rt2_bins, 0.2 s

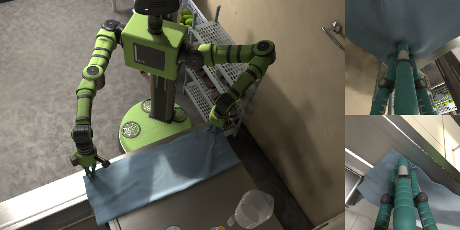R 697 -37 928, 29 12 -95, -86 -41 -31, 16. L 292 390 925, -5 -5 -100, 49 -87 2, 17. Camera 1068 389 2169, -52 -14 -84, -33 94 5

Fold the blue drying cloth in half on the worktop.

0 131 124 129 129 126 128 203 124 130 129 128 128 128 205
